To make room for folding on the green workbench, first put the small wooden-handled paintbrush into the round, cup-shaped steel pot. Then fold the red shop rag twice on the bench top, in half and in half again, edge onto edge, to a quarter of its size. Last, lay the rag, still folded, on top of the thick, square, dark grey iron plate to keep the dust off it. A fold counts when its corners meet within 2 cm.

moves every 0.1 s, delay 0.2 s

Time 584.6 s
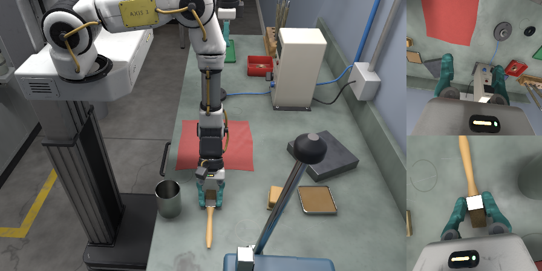C542 R504674376499582443400500502028e495554416 L516600470500600500506500600072e457504498

R498492501
R497481501502502500500
R495464501505505499500
R493451500508508499500
R489442500514513497500
R485439500519518496500
R483438501523521494500
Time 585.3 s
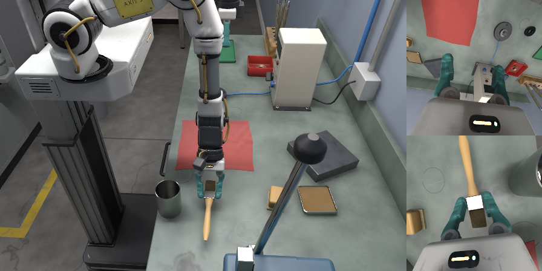C542 R503665376498584446400501506028e491541414 L516600470500600500506500600072e457504498

R482439500525522493500
R482444500527524490500
R482451500528525487500
R482462501528525484500
R483468501527525481500
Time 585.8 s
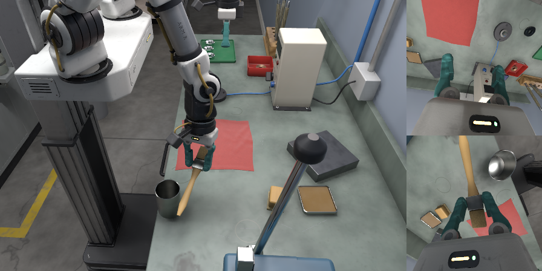C542 R495633376496598483409503541028e461513394 L516600470500600500506500600072e457504498

R483475500526525479500e434497482
R482480499523524478500e433504482
R481486498520523478500e433511483
R480490498516521479500e435516486
R484494498512516483500e448517490
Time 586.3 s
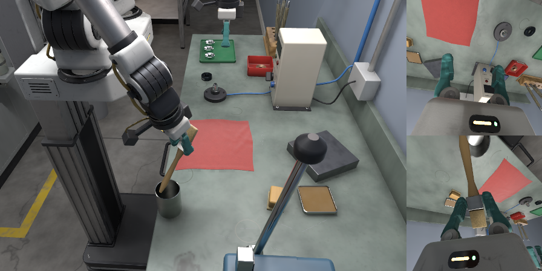C542 R488620376522596518431502573028e430508385 L516600470500600500506500600072e457504498

R489496499508511488500
R495498501
R498499502501502498500
R500499501
hold
